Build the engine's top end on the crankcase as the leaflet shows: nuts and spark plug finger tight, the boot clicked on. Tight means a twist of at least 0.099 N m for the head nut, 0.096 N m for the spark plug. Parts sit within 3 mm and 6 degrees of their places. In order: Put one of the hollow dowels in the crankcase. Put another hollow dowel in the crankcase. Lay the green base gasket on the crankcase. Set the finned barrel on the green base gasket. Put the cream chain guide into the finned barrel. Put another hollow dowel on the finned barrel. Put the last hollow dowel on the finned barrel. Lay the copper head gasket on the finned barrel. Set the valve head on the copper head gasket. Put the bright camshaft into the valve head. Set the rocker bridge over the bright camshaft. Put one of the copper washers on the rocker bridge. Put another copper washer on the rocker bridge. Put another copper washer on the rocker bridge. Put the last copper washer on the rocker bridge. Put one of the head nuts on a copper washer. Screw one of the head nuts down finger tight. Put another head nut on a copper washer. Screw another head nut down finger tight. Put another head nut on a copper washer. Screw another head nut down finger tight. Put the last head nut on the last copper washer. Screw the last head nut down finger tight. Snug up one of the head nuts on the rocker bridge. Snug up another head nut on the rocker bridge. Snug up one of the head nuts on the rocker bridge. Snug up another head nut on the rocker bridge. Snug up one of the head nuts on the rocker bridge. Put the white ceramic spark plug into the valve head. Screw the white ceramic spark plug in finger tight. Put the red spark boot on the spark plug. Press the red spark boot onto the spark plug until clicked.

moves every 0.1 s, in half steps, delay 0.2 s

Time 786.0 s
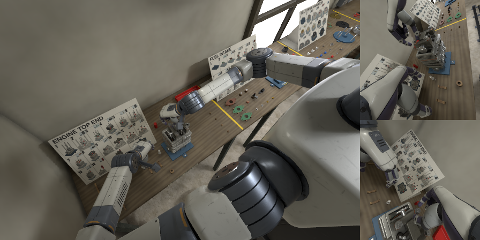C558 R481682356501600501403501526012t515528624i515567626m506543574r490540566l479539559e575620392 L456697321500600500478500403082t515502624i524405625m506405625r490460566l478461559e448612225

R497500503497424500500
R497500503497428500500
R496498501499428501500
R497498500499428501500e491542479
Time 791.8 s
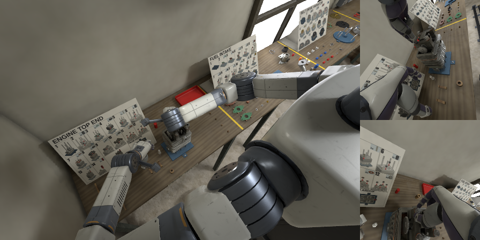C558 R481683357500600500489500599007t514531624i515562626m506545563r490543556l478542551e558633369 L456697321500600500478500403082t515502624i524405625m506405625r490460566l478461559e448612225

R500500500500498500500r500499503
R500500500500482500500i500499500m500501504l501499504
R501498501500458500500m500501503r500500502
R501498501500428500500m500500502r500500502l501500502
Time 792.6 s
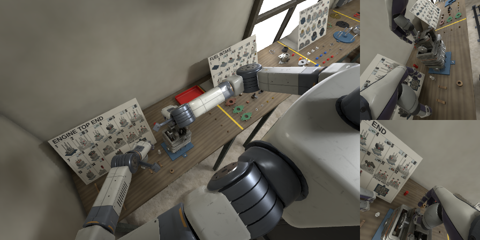C558 R481683357500600501443500582013t515527624i515566625m507544573r490540564l479539559e565630378 L456697321500600500478500403082t515502624i524405625m506405625r490460566l478461559e448612225

R499500499497390500500
R500500500497392500500
R500502500497394500500
R500502503499408501500e498434527
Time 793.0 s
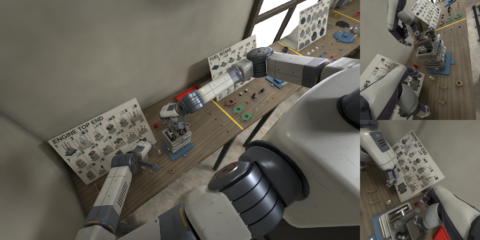C558 R481682357501600501403501524013t516527624i515567625m507544574r490540566l478539559e575621391 L456697321500600500478500403082t515502624i524405625m506405625r490460566l478461559e448612225

R500500503499418501500e487442515
R497500503499428501500e484468504
R496498501499430501500
R497498500499430501500e489528483
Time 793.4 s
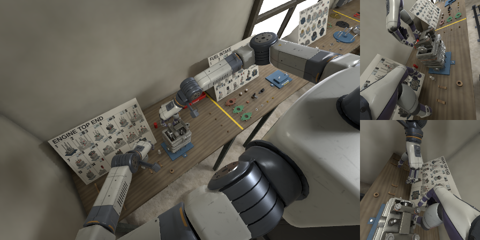C558 R481683357501600501406501466013t515527624i515566625m507544574r490540566l479539559e575610397 L456697321499600500478500403082t515502624i524405625m506405625r490460566l478461559e448612225

R500498500499426501500e484548471
R500500500500416500500e466546461
R500502500500402500500e439528448
R497502500500394500500e415506434
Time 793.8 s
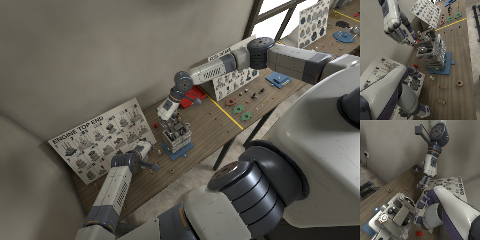C558 R481682357500600500427500432013t515527624i515566625m507544574r490540566l479539559e573613394 L456697321499600500478500403082t515502624i524405625m506405625r490460566l478461559e448612225

R499502499500392500500e401492423
R499500499500406500500e408486422
R500498500500426500500e425484430
R501500501501454499500
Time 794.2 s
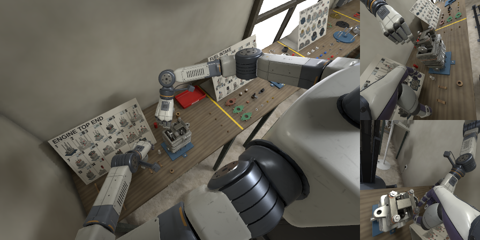C558 R481683357499600500492500400013t515527624i515566625m507544574r490540566l479539559e559616383 L456697321500600500478500403082t515502624i524405625m506405625r490460566l478461559e448612225

hold
hold
hold
hold
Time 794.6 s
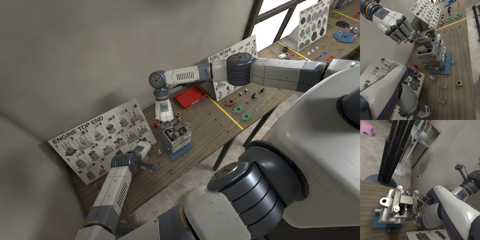C558 R481683357500600499519499402013t515527624i515566625m507544574r490540566l479539559e549614373 L456697321500600500478500403082t515502624i524405625m506405625r490460566l478461559e448612225

hold
Rt499503500i500497500
Rt500505500i501495500
hold
Rt500504500i500495500
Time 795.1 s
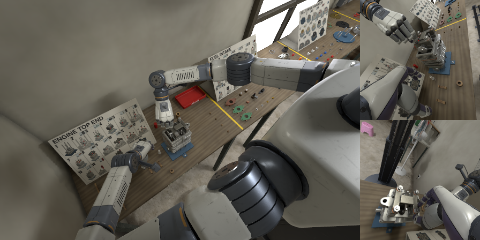C558 R481683357500600500519500402012t515527624i515566625m507544574r490540566l479539559e549614373 L456697321500600500478500403082t515502624i524405625m506405625r490460566l478461559e448612225

Rt500504500i500496500
Rt500504500i500495500
Rt500504500i500499500
Rt500503499i501496499
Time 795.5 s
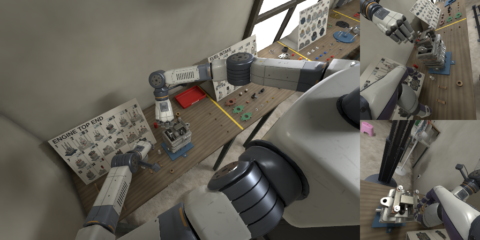C558 R481683357500600500519500402004t515533624i516560626m507544574r490540566l479539559e549614373 L456697321500600500478500403082t515502624i524405625m506405625r490460566l478461559e448612225

Rt501509497i502490497m500500498r500500498l500500498
R500500500t502515494i503484494m500500497r500500497l501500497
Rm500500497
R500500500500516500500t501515495i502484494m500500497r500500497l501501497
R500500500500536500500m500500497r500500497
R501500501500566500500m500500497l500500498
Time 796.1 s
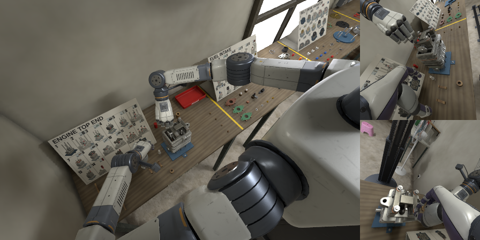C558 R481683357500600500519500402001t516535624i516558625m507544571r490540563l479539557e549614373 L456697321500600500478500403082t515502624i524405625m506405625r490460566l478461559e448612225

R501500501501588501500m500500497r500500497l500500498e587514580
R501500501500606500500e597506581
R501500501499610501500m500500497r500501497l500501498e590494571
R500500500499600501500
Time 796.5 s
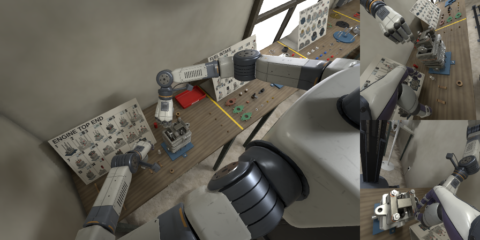C558 R481683357500600501483501402001t515535624i516558625m507544568r490540560l479540554e559616383 L456697321500600500478500403082t515502624i524405625m506405625r490460566l478461559e448612225

R500500500500590503500t503515495m500500497
R500500500500580503500r499501498l500501499e535484528
R500500500499576501500e534518512
R500502497500578500500e536560491
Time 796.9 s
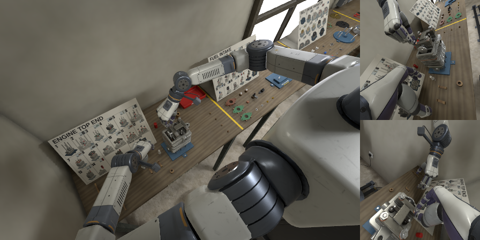C558 R481683357501600500430501428001t514535624i516558625m507544565r490541558l479541552e573614394 L456697321499600500478500403082t515502624i524405625m506405625r490460566l478461559e448612225

R500502497500582500500e530578477
R499500499500592500500m500501499r500502499e518576466
R499500499500600500500e499568459
R499502499500606500500e481562449
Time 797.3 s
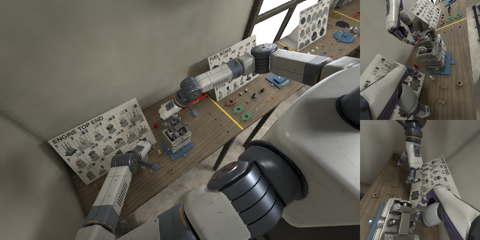C558 R481683357500600500402500478001t514535624i516557625m507544564r490542556l478541551e579621394 L456697321499600500478500403082t515502624i524405625m506405625r490460566l478461559e448612225

R500502497500608500500e462548443
R499502496501610499500e445536437
R499502496501610499500e432528429
R499502496501612499500e422508433
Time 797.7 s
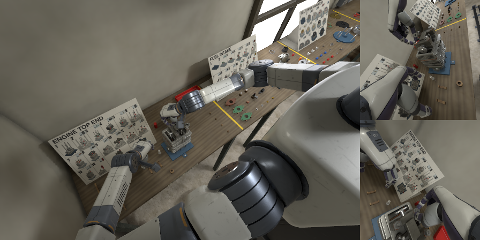C558 R481683357500600499410500543001t514535624i516557625m507545563r490543556l478541551e578633386 L456697321499600500478500403082t515502624i524405625m506405625r490460566l478461559e448612225

R500500497501608499500t505516495e418484443
R499500499502588496500e426474455
R499500499500566497500e446482461
R497500497500536497500
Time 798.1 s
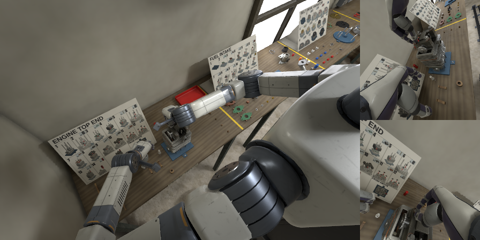C558 R481683357499600499453500588001t513535624i516557625m507545563r490543556l478541551e565635374 L456697321499600500478500403082t515502624i524405625m506405625r490460566l478461559e448612225

hold
hold
hold
Rt506515495i502486495
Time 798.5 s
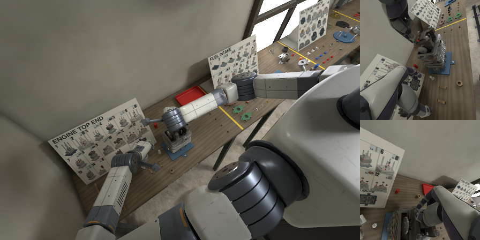C558 R481683357499600500489500599001t514535624i516557625m507545563r490543556l478541551e558633369 L456697321499600500478500403082t515502624i524405625m506405625r490460566l478461559e448612225

Rt503507498i501493498
Rt500499500i500501500
R499500499t500497500i500502500
Rt500496500i500504500
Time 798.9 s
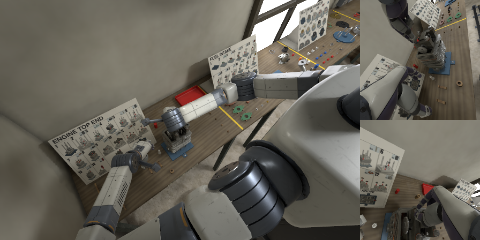C558 R481683357499600500489500599002t514535624i516558626m507545563r490543556l478541551e558633369 L456697321499600500478500403082t515502624i524405625m506405625r490460566l478461559e448612225

Rt500493500i499507500m500499503r500498502l500499502
Rt501495500r500499504l501497503
Rm500499507r500498507l500498505
Rl500499503
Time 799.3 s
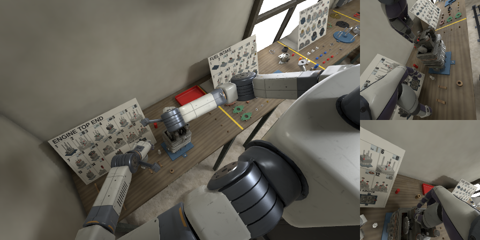C558 R480683357500600500489500599007t514532624i516561626m507545563r490543556l478541551e558632369 L456697321500600500478500403082t515502624i524405625m506405625r490460566l478461559e448612225

Rt501500500m499500503r500500504l500500502
Rm499500502r500500502l501500502
R500500500500488500500m500500502r500500502
R500500500500470500500m500500502l500500502
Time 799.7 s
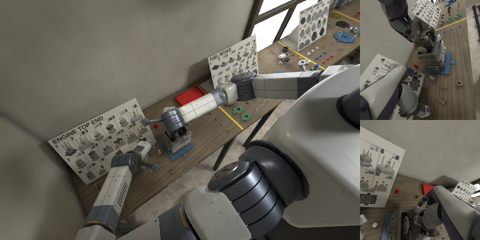C558 R481683357500600500489500599013t514527624i515567626m507544570r490541563l478539556e558632369 L456697321500600500478500403082t515502624i524405625m506405625r490460566l478461559e448612225

R499498501500440500500m500500502r500499501l500500502
R499498501500414500500m500500502r500499501e548476570
R501498501500398500500m500500502e558466581
R504498502500394500500m500500502e562460579
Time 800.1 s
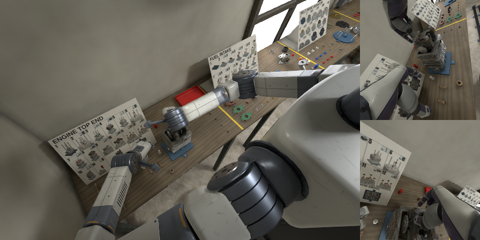C558 R480683357500600500470500596013t515527624i515567626m506544572r490541565l479539558e561632373 L456697321500600500478500403082t515502624i524405625m506405625r490460566l478461559e448612225

R503498500499390499500e562456571
R500500500497390500500e554452562
R499500499497390500500e540444553
R500500500499394501500e522436543
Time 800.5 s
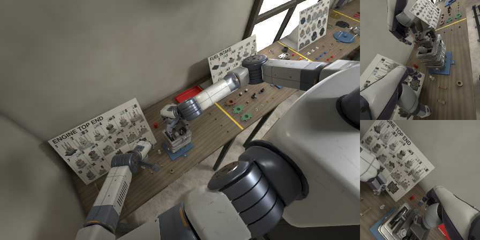C558 R481682357501600501417500556013t515527624i515567626m506543574r490540566l479539559e572625388 L456697321499600500478500403082t515502624i524405625m506405625r490460566l478461559e448612225

R501500501499402501500
R500500503499414501500
R498500504497424500500
R496500501497430500500
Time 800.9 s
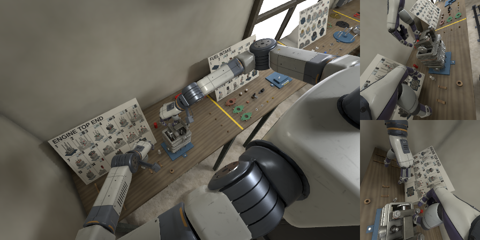C558 R481682357501600501401501489013t515528624i515567626m507543574r490540566l479539559e576613396 L456697321499600500478500403082t515502624i524405625m506405625r490460566l478461559e448612225

R496498501499430501500
R497498500499428501500e488550476
R500500500499420501500e477554467
R501502499500408500500
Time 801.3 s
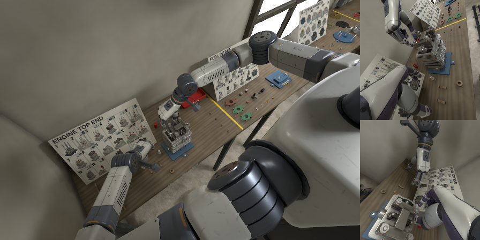C558 R481683357501600501414501450013t515528624i515567626m506543574r490540566l479539559e573609396 L456697321500600500478500403082t515502624i524405625m506405625r490460566l478461559e448612225

R500500500500396500500
R499500499500392500500
R500502497500398500500
R500502497500416500500
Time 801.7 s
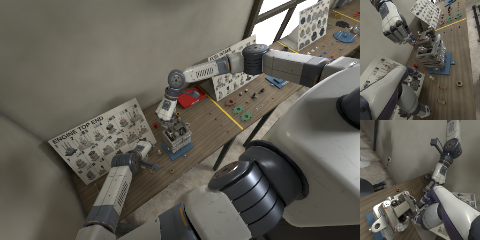C558 R481682357500600500460500408013t515528624i515567626m506543574r490540566l479539559e566616388 L456697321499600500478500403082t515502624i524405625m506405625r490460566l478461559e448612225

R501502499501444499500
R501500501501472499500
R501500501
hold
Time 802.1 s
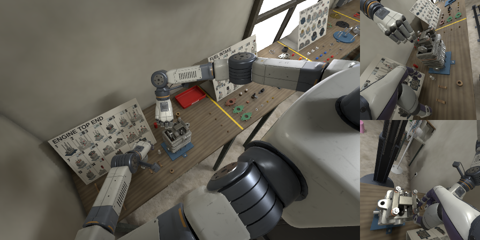C558 R481683357499600499515499401013t515528624i515567626m506543574r490540566l479539559e551615375 L456697321500600500478500403082t515502624i524405625m506405625r490460566l478461559e448612225

hold
hold
hold
Rt500504500i501493500
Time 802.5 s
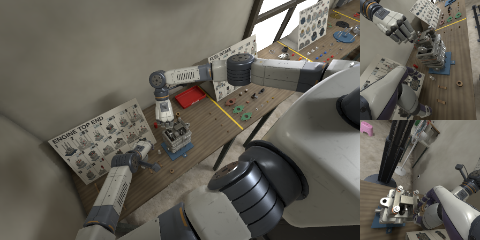C558 R481683357500600499519499402013t515528624i515567626m506543574r490540566l479539559e549615373 L456697321499600500478500403082t515502624i524405625m506405625r490460566l478461559e448612225

hold
Rt500504500i501493499
Rt500504500i501493499
Ri501495500
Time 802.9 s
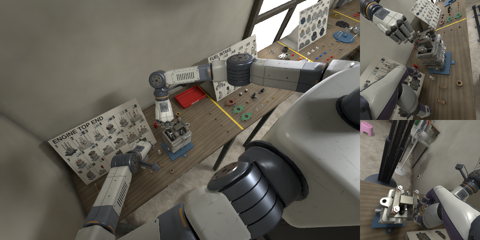C558 R481683357500600500519500402007t515530624i515562626m506543574r490540566l479539559e549615373 L456697321500600500478500403082t515502624i524405625m506405625r490460566l478461559e448612225

Rt500504500i500501500
R500500500500508500500t500503499i500497499
R500500503500526500500t500509497i501490496m500500498r500501498l500500498e525500529
R501500501500552500500t501515495i503483494m500500497r500500497e551506553
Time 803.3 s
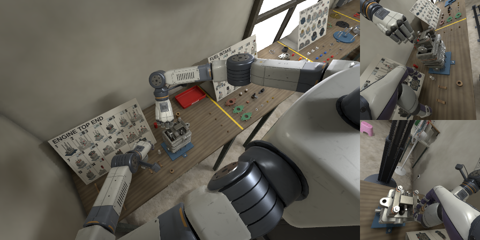C558 R481683357500600500519500402003t515533625i516558626m506543574r490540566l479539559e549615373 L456697321500600500478500403082t515502624i524405625m506405625r490460566l478461559e448612225

R500500503500578500500t501516494i503483493m500500497r500500497l501500497e576510571
R500500503500596500500t502516495m500500497r500500497e592514578
R500500503500604500500m500500497r500500497l501501497e592504573
R500498503501602501500m500500497r500500497e579492560
